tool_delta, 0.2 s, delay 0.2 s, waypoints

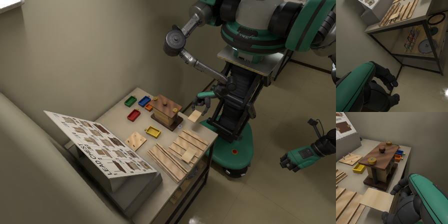R 91 781 625, -33 83 -44, -79 2 62, 25, tips 15 19 124, 15 74 125, 7 45 63, -10 43 56, -22 42 51. L 457 828 336, 0 100 0, 98 0 18, 13, tips 15 -33 124, 24 -61 125, 7 -61 125, -10 -40 66, -21 -39 60. Base. Camera 1672, -7 78 63, 100 9 0

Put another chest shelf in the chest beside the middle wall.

R492517486497494498485t501512498i501489498m500500500r500500500l501499501 L500500500499500502501t500500500i501499500m500500500r500500500l500500500 B500500501
